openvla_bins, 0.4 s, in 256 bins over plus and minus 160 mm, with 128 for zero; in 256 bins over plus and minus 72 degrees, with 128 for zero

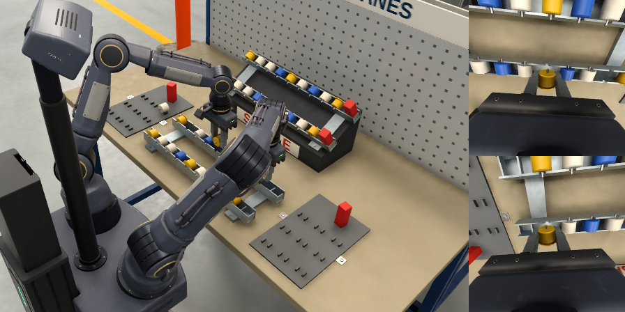R 86 52 1414, -4 77 64, -67 -50 55, 31. L -49 -51 1524, -5 76 65, -67 -50 54, 31. Base. Camera 1025, 4 -76 -65

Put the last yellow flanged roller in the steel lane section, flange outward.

128 133 132 128 128 128 0 128 134 131 128 128 128 1 128 128 128
